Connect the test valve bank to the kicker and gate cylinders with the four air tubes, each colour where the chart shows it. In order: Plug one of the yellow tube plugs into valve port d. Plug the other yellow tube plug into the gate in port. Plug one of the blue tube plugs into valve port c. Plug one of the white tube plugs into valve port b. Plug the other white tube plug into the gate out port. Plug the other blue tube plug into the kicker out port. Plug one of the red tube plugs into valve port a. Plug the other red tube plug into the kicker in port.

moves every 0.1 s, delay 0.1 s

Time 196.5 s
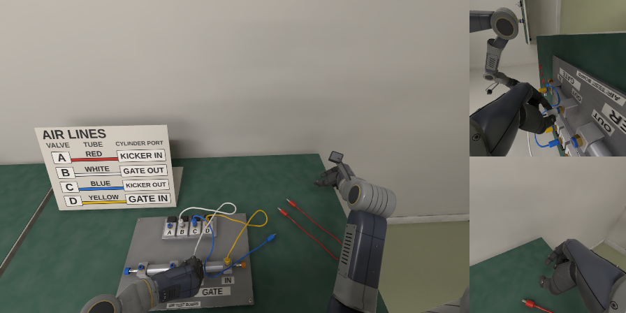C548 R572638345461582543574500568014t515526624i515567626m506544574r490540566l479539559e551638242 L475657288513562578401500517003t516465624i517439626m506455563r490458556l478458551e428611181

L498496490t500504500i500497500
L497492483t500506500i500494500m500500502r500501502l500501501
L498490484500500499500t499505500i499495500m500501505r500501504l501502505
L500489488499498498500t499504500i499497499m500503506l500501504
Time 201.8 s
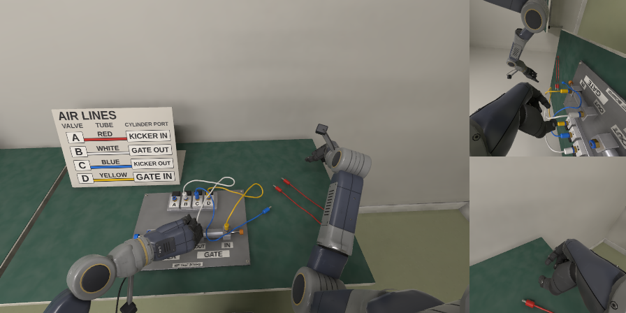C548 R571639370461582543574500568014t515526624i515567626m506544574r490540566l479539559e546633264 L473640305511567573401517499013t515473624i515433625m506457574r490460566l479461559e408616201

Le471483514
Le473482515
L503498499499498498500e486491509
L505496500498496496500
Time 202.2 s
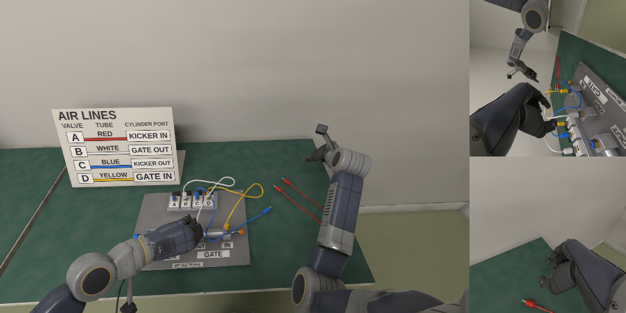C548 R571639370461582543574500568014t515526624i515567626m506544574r490540566l479539559e546633264 L473640305511568573402518498013t515473624i515433625m506457574r490460566l479461559e398609206

L509494500497493493500
L512493500495490491500e523517492
L513492501494488490500
L513493502493488490500
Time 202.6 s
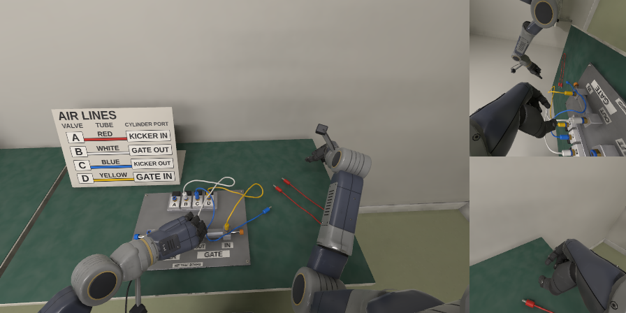C548 R571639370461582543574500568014t515526624i515567626m506544574r490540566l479539559e546633264 L477638305510571570405528485013t515473624i515433625m506457574r490460566l479461559e407616202

L514494502493489489500
L514494502494489489500
L514494502494489489500
L514494502493488489500
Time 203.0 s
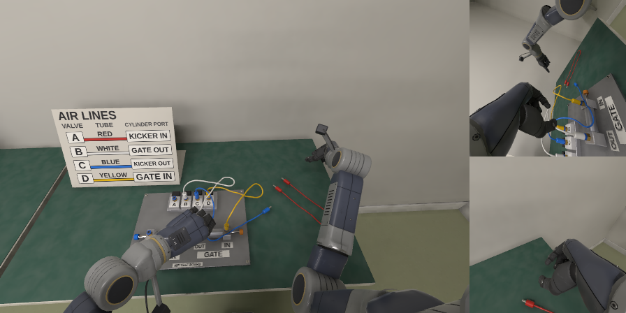C548 R571639370461582543574500568014t515526624i515567626m506544574r490540566l479539559e546633264 L483636306510576564415540465013t515473624i515433625m506457574r490460566l479461559e420623200

L514496502493488490500
L514496502494489490500
L514497502494489489500
L514497503494488489500
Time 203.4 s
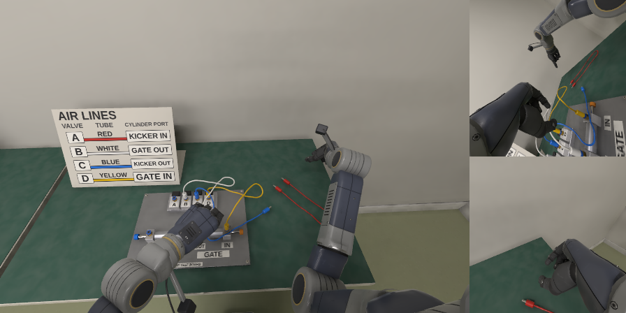C548 R571639370461582543574500568014t515526624i515567626m506544574r490540566l479539559e546633264 L489634308512580558430548447013t515473624i515433625m506457574r490460566l479461559e431627199

L514498503493488489500
L515498502493489489500
L515498502494489489500
L515499503494488489500
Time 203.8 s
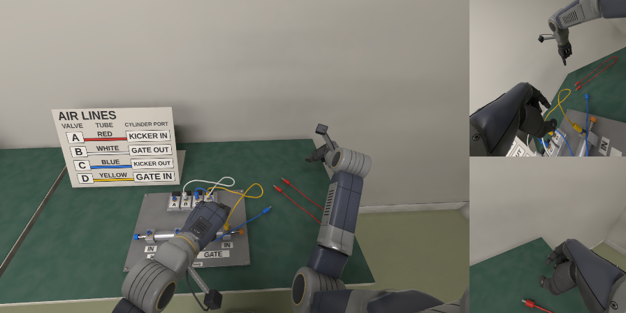C548 R571639370461582543574500568014t515526624i515567626m506544574r490540566l479539559e546633264 L495633309516584552449552431013t515473624i515433625m506457574r490460566l479461559e440629200

L515500503494488489500
L515500503494489489500
L516500504494489489500
L516501504493488489500
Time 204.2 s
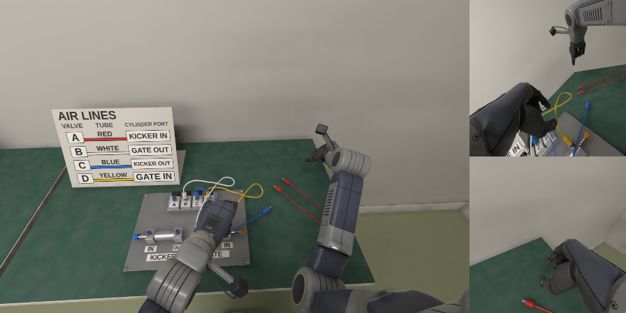C548 R571639370461582543574500568014t515526624i515567626m506544574r490540566l479539559e546633264 L502633311521586547471551419013t515473624i515433625m506457574r490460566l479461559e446631204

L516502504493488489500
L517503505494489489500
L517504505494489489500
L517504506493488489500
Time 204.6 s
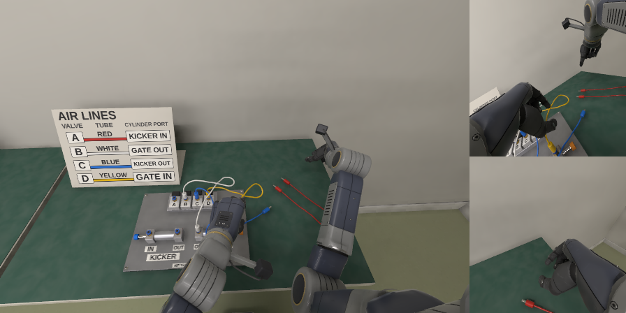C548 R571639370461582543574500568014t515526624i515567626m506544574r490540566l479539559e546633264 L510635313527586543494546411013t515473624i515433625m506457574r490460566l479461559e448635214

L516505506493488489500
L516506507494488489500
L516507507494489489500
L516507507493489489500
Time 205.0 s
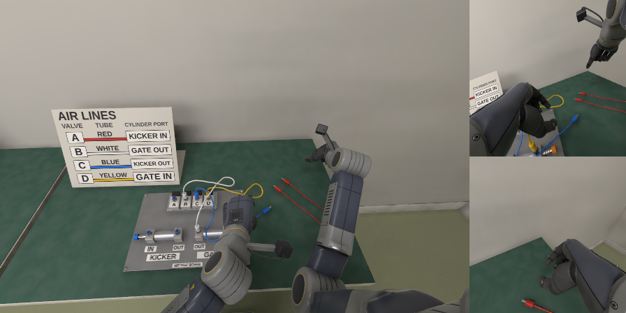C548 R571639370461582543574500568014t515526624i515567626m506544574r490540566l479539559e546633264 L517637316533585540517536408013t515473624i515433625m506457574r490460566l479461559e444638235

L515508507493488489500
L515508508493488489500
L515510508493489490500
L515513509494489490500
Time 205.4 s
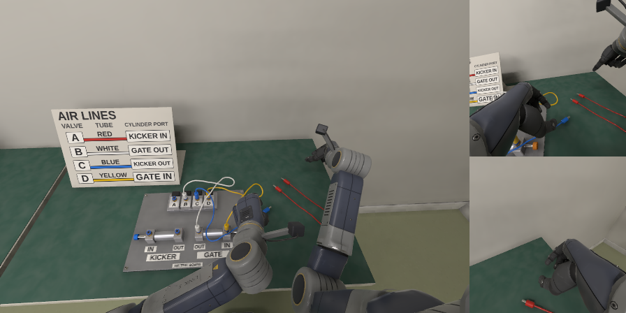C548 R571639370461582543574500568014t515526624i515567626m506544574r490540566l479539559e546633264 L524641320540583538538522410013t515473624i515433625m506457574r490460566l479461559e446635254

L515521511494489490500
L515529513494490490500
L511534515495491490500
L506535517495491491500
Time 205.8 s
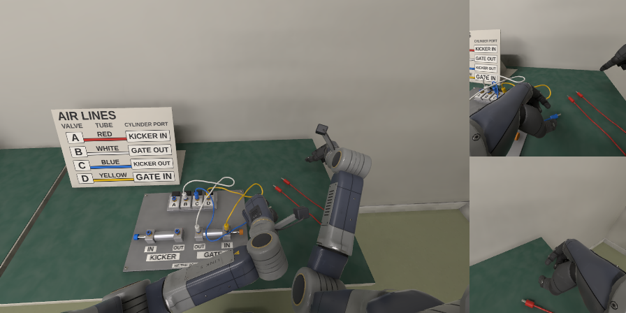C548 R571639370461582543574500568014t515526624i515567626m506544574r490540566l479539559e546633264 L531652325546580537554508416013t515473624i515433625m506457574r490460566l479461559e451633260

L500530516496494494500
L494524515
L491517513
L492512510
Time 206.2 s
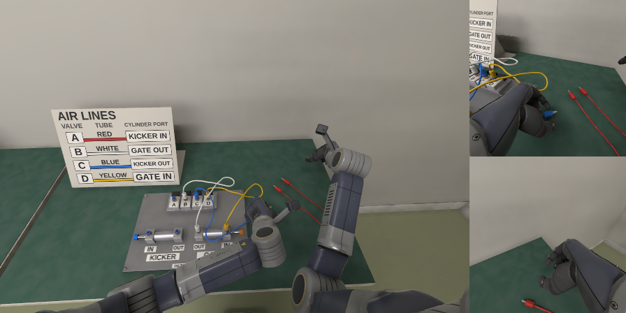C548 R571639370461582543574500568014t515526624i515567626m506544574r490540566l479539559e546633264 L531665333549579537560500420013t515473624i515433625m506457574r490460566l479461559e451633260

L494506505
L497502501
hold
hold
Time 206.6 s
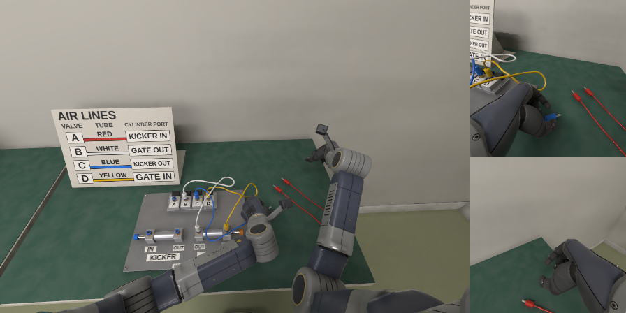C548 R571639370461582543574500568014t515526624i515567626m506544574r490540566l479539559e546633264 L529667335549579537560500420013t515473624i515433625m506457574r490460566l479461559e450633260

hold
hold
L499499499
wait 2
L499499499
L499501499
L498503499
L498505500
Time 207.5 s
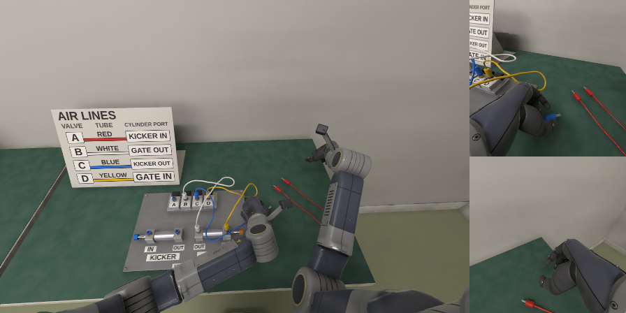C548 R571639370461582543574500568014t515526624i515567626m506544574r490540566l479539559e546633264 L529668335549579537560500420013t515473624i515433625m506457574r490460566l479461559e450633260

L499506500
L499505499
L499505499
L499505499
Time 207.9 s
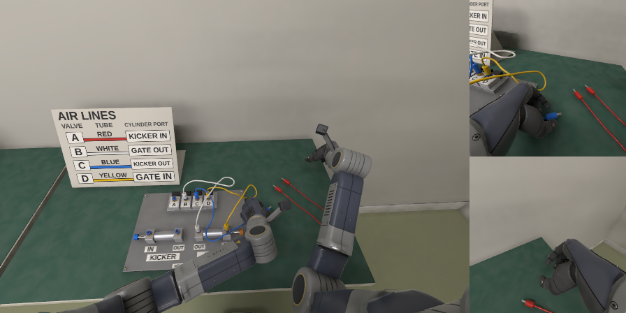C548 R571639370461582543574500568014t515526624i515567626m506544574r490540566l479539559e546633264 L529670335549579537560500420013t515473624i515433625m506457574r490460566l479461559e450633259

L500504499
L500503499
L500502499
L499501499
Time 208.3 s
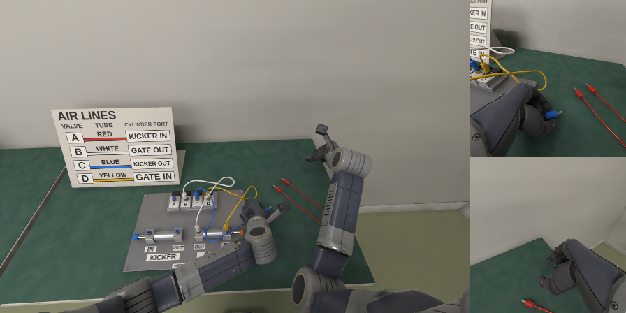C548 R571639370461582543574500568014t515526624i515567626m506544574r490540566l479539559e546633264 L529672335549579537560500420013t515473624i515433625m506457574r490460566l479461559e450633259

L499501499
L499501499
hold
L499500499
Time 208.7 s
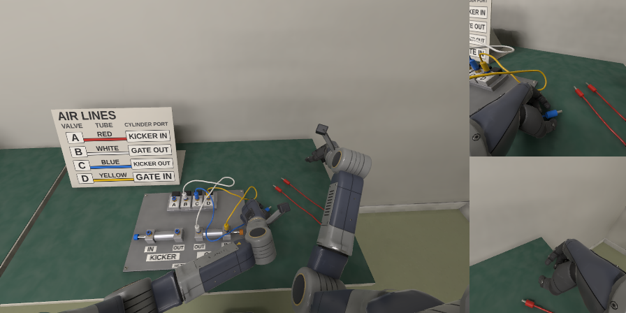C548 R571639370461582543574500568014t515526624i515567626m506544574r490540566l479539559e546633264 L529673335549579537560500420013t515473624i515433625m506457574r490460566l479461559e450634259

L499501499
hold
L500501499
hold
L499499499t499500500i500501500
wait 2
L500500499
hold
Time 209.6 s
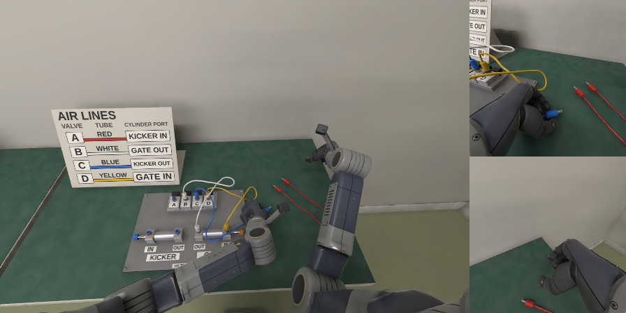C548 R571639370461582543574500568014t515526624i515567626m506544574r490540566l479539559e546633264 L529673335549579537560500420013t515473624i515433625m506457574r490460566l479461559e450634259

hold
Lt499495500i500505500
hold
Li500505500
Lt500495500i501505500
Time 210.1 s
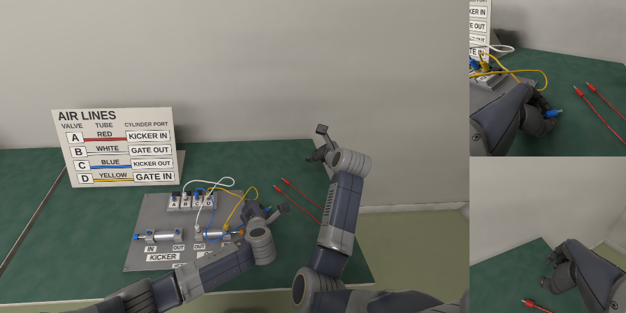C548 R571639370461582543574500568014t515526624i515567626m506544574r490540566l479539559e546633264 L529673335549579537560500420007t516469625i515438626m506457574r490460566l479461559e450634259

Lt500495500i501505500
Lt499495500i500506500
Lt499498499i500502499
Lt499492498i501508498m500500499r500500498l500499499
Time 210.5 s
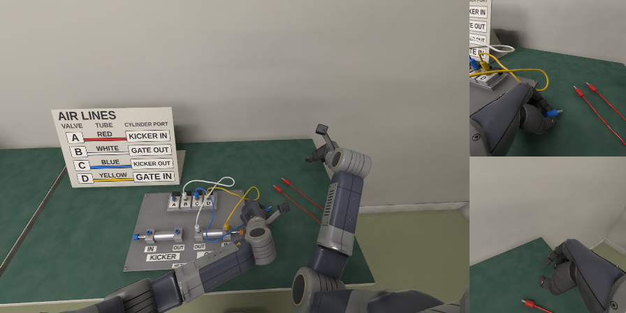C548 R571639370461582543574500568014t515526624i515567626m506544574r490540566l479539559e546633264 L529673335549579537560500420003t516467625i516441626m506457574r490460566l479461559e450634259

Lt500490497i502509497m500500497r500500497l500500497
Lr500500497
Lm500500497r500500497l501500497
Lt499493498i500506498m500500497r500500497
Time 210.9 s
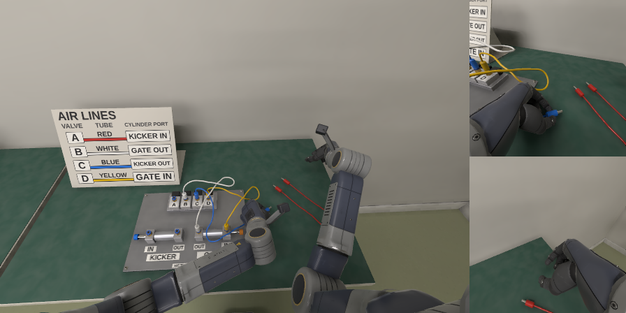C548 R571639370461582543574500568014t515526624i515567626m506544574r490540566l479539559e546633264 L529673335549579537560500420002t516466625i517442626m506457571r490460563l479461556e450634259

Lm500500497
Lr500499498l500499499
hold
hold
L500498499
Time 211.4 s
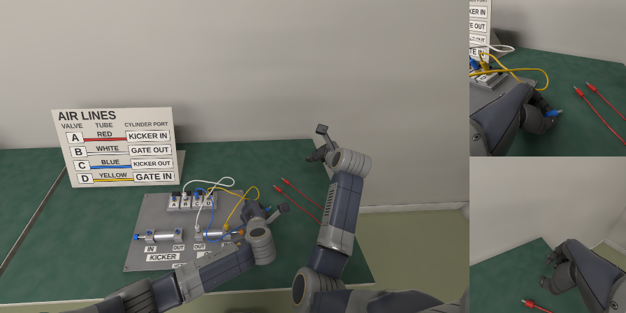C548 R571639370461582543574500568014t515526624i515567626m506544574r490540566l479539559e546633264 L529673335549579537560500420002t516466625i516442626m507456568r490459560l479460554e450634259

L500496499
L499490500
L499483499
L501476495502502502500
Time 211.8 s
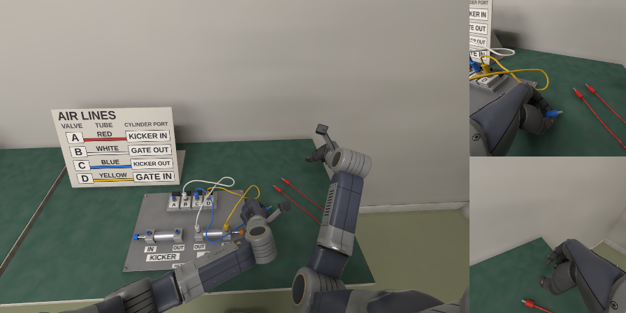C548 R571639370461582543574500568014t515526624i515567626m506544574r490540566l479539559e546633264 L529669335549579537560500420002t515466625i516442626m507456568r490459560l479460554e450634259

L503473490503504505500
L506474481504506507500
L508475474504507508500
L506477474505508509500
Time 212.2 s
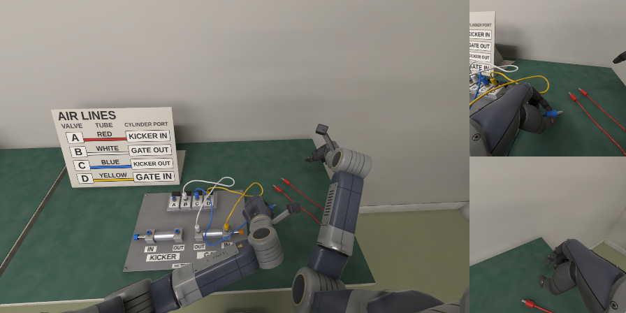C548 R571639370461582543574500568014t515526624i515567626m506544574r490540566l479539559e546633264 L531658328545581537553510416002t515466625i516442626m507456568r490459560l479460554e451634258

L503478480506509509500
L498479484506510510500
L493479486506510511500e492502494
L490479487506511511500
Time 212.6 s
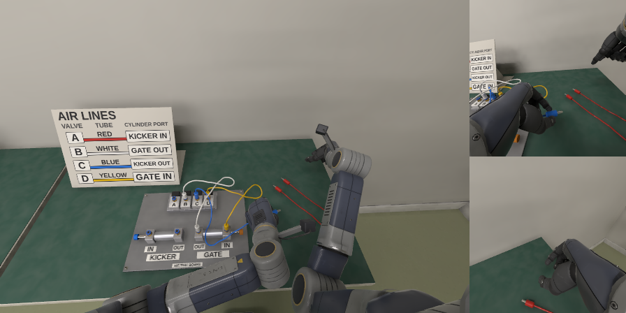C548 R571639370461582543574500568014t515526624i515567626m506544574r490540566l479539559e546633264 L530648321537584539537525411002t515466625i516442626m507456568r490459560l479460554e449635256

L487480488506511511500
L484481488506510511500
L482482489507510511500
L482485492507511511500
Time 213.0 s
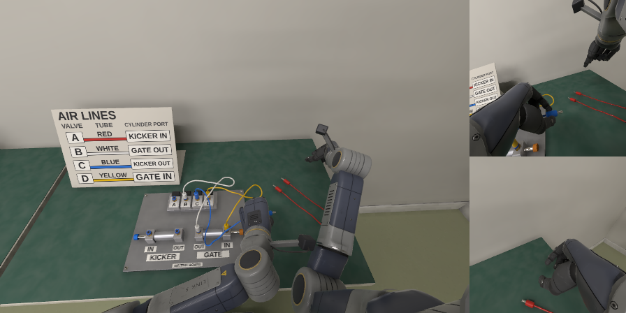C548 R571639370461582543574500568014t515526624i515567626m506544574r490540566l479539559e546633264 L524640316529586541518538409002t515466625i516442626m507456568r490459560l479460554e444637246

L482487493506511511500
L483489495506510511500
L483491497507510511500
L481492498507511511500
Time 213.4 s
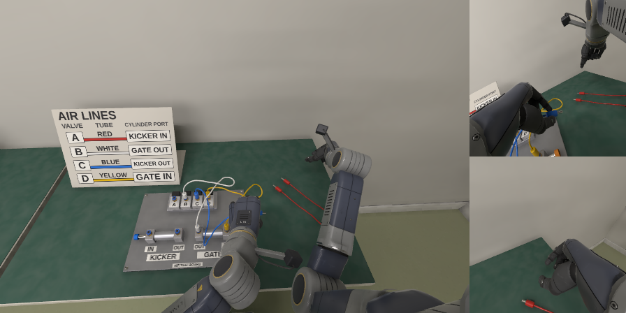C548 R571639370461582543574500568014t515526624i515567626m506544574r490540566l479539559e546633264 L516635315522586545496547412002t515466625i516442626m507456568r490459560l479460554e446637224

L480492498507511511500
L480492498507510511500t501492498i501507498
L479493499507510511500m500500499
L478494499506510511500
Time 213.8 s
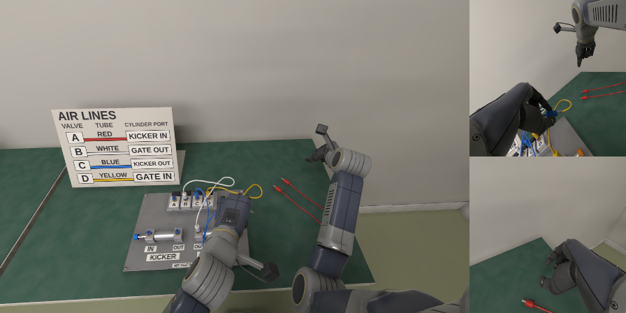C548 R571639370461582543574500568014t515526624i515567626m506544574r490540566l479539559e546633264 L507632315515585551474553419002t515466625i516442626m507456568r490459560l479460554e449634210

L478494499506510511500
L479495499507511512500t500494498i501506498
L479496499507511512500
L478497499506510511500
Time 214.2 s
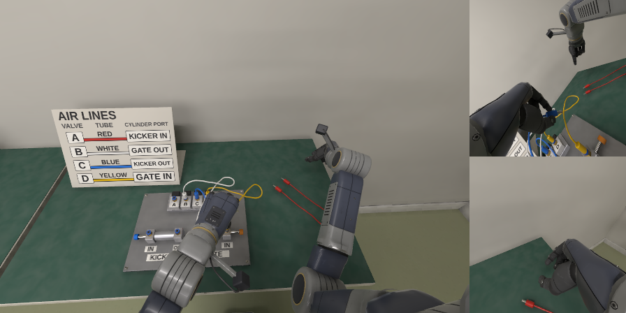C548 R571639370461582543574500568014t515526624i515567626m506544574r490540566l479539559e546633264 L498630315510582557453554431002t515466625i516442626m507456568r490459560l479460554e446632204

L478499499506510511500
L478500499506511512500
L478501499506511512500
L478501499506510511500
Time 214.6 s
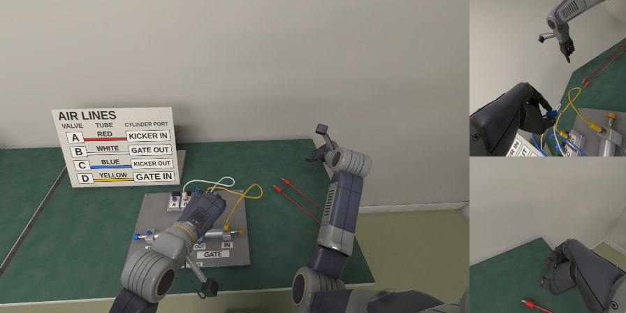C548 R571639370461582543574500568014t515526624i515567626m506544574r490540566l479539559e546633264 L488630315506578563434550444002t515466625i516442626m507456568r490459560l479460554e441630202

L477502499507510511500
L477502500507511511500
L476503500506511512500
L477503500506510512500
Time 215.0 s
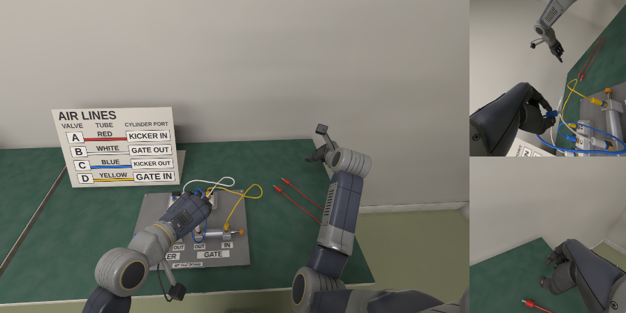C548 R571639370461582543574500568014t515526624i515567626m506544574r490540566l479539559e546633264 L478630316504572570418542461002t515466624i516442626m507456568r490459560l479460554e436629201

L477504500506510511500
L478505499506511511500
L479506498506511511500
L480506498507510511500
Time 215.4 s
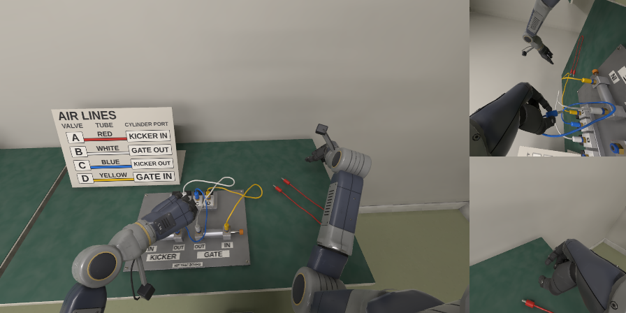C548 R571639370461582543574500568014t515526624i515567626m506544574r490540566l479539559e546633264 L468632316504566575407531478002t515466624i516442626m507456568r490459560l479460554e435629201

L481506498507510511500
L483508496506510511500
L485512494505509510500
L486521489505508510500
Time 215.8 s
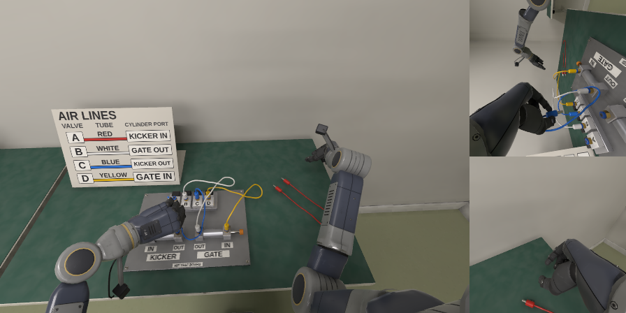C548 R571639370461582543574500568014t515526624i515567626m506544574r490540566l479539559e546633264 L461636315506559581402517495002t515466624i516442626m507456568r490459560l479460554e434629201

L488529485505508509500
L493530488504506507500
L498526495503505505500
L500520498501503504500
